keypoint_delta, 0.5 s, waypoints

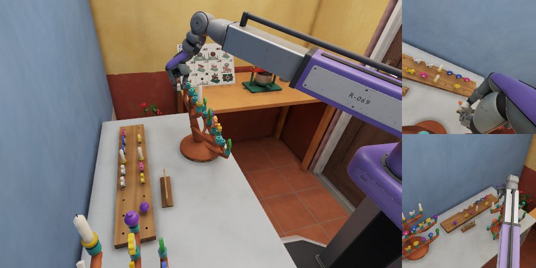R -69 342 754, 14 99 -1, -98 14 11, 0, tips 14 37 122, 17 60 122, 7 32 70, -8 29 63, -17 31 56. Base. Camera 1468, 2 60 80, 100 -4 0

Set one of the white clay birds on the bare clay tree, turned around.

R529470569491501523492500509t502516494i501488496m500500501r500500499l500500501 B500500500
